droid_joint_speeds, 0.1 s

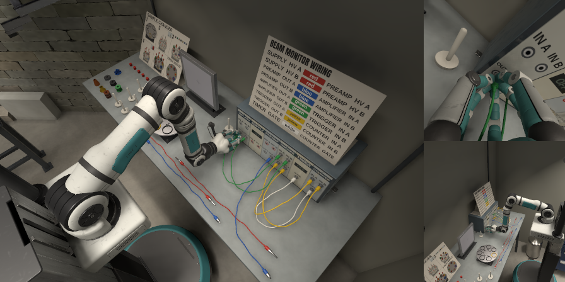R joints -9 69 108 11 -70 99, 695 56 70, 95 -4 -30, -9 -98 -16, 8, tips 0 -11 146, 12 -4 146, 7 10 146, -7 10 146, -11 -3 147. Torso joints 844. Base. Camera 186 -436 1064, 34 46 -82, 74 -67 -7

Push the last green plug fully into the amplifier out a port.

[-0.02, -0.03, 0.02, 0.02, 0.01, 0.00, 1.00, 0.000, 0.000, 0.000, 0.000, 0.000, 0.000, 0.000, 0.000, 0.000, 0.000, 0.000, 0.000, 0.000, 0.000, 0.000, 0.000, 0.000, 0.000, 0.00]
